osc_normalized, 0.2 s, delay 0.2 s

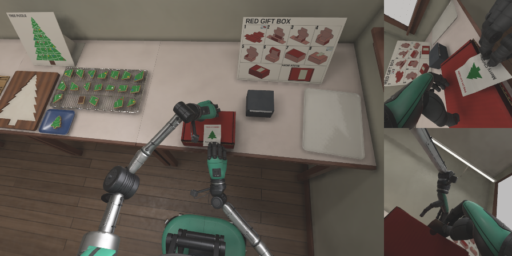R 525 -40 909, 94 15 -31, 30 5 95, 0, tips 15 42 124, 20 54 125, 4 54 125, -12 48 121, -28 51 109. L 659 3 908, 27 24 -93, -38 92 13, 70, tips 15 -5 124, 21 -90 125, 4 -89 125, -12 -90 122, -28 -91 109. Base. Camera 267 -93 1764, 36 16 -92, 13 -98 -12

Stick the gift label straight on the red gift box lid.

[0.007, 0.001, 0.016, 0.000, 0.000, 0.000, 1.00, 0.000, 0.000, 0.000, 0.000, 0.000, 0.000, 0.000, 0.000, 0.000, 0.000, 0.000, 0.000, 0.000, 0.000, 0.000, 0.000, 0.000, 0.000, 0.000, 0.000, 0.000, -0.47, 0.000, 0.000, 0.000, 0.000, 0.000, 0.000, 0.000, 0.000, 0.000, 0.000, 0.000, 0.000, 0.000, 0.000, 0.000, 0.000, 0.000, 0.000]
